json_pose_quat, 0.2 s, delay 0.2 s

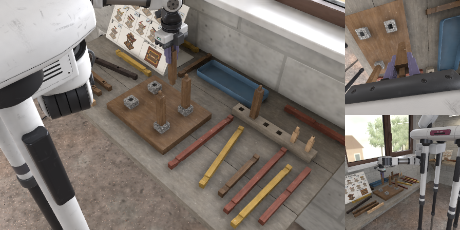R 712 165 205, 1 0 -100, 100 1 1, 23. Base. Camera 35 -552 925, 48 51 -72, 72 -69 -1
{"arm": {"position": [0.712, 0.165, 0.205], "rotation": [0.003, 0.705, 0.709, 0.002], "gripper": 0.023}, "base": [0.000, 0.000, 0.000]}

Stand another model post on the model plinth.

{"arm": {"position": [0.681, 0.229, 0.190], "rotation": [0.001, 0.705, 0.709, 0.001], "gripper": 0.000}}
